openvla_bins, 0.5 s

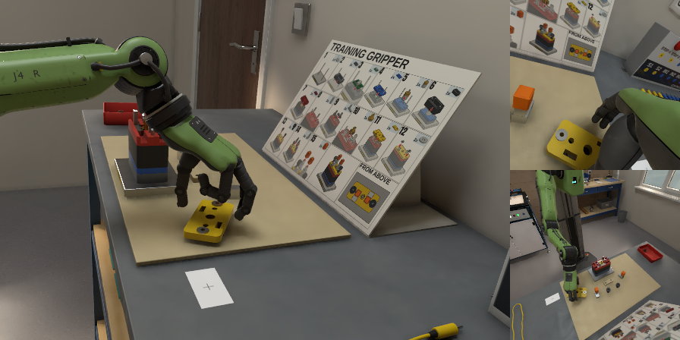R -65 50 673, -8 90 42, 98 15 -13, 74, tips 15 2 125, 24 92 125, 6 91 126, -10 40 66. Base. Camera 340, 9 -93 -36

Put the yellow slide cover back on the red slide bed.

126 142 133 128 126 127 197 128 128 128 128 128 128 128 128 128 128 128 128 128 128 128
